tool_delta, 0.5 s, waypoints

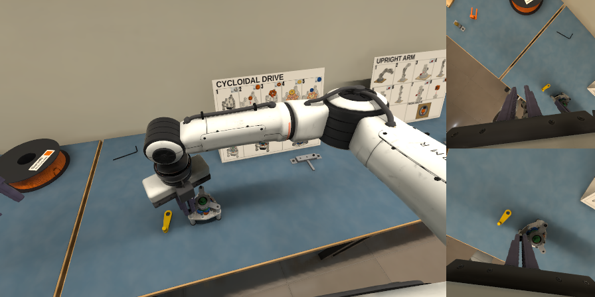R -93 478 216, 1 100 0, 84 -1 54, 7. L -346 271 132, 0 100 0, 45 0 89, 21. Base. Head -9 48. Camera 576, 0 74 67, 100 0 0

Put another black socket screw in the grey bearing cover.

R500499501500500500498 E499500
